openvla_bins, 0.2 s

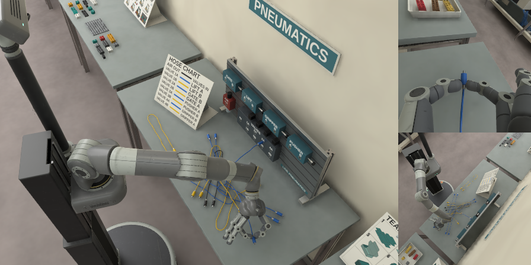R 233 455 1518, 3 100 6, -98 4 -18, 6, tips 0 -17 158, 30 113 166, 0 12 160, -30 114 166. Base. Camera 1515, -2 -64 -76

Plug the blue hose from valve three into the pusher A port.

128 127 127 128 128 128 0 128 129 127 128 125 129 128 126 127 128 126 129 128 128 128
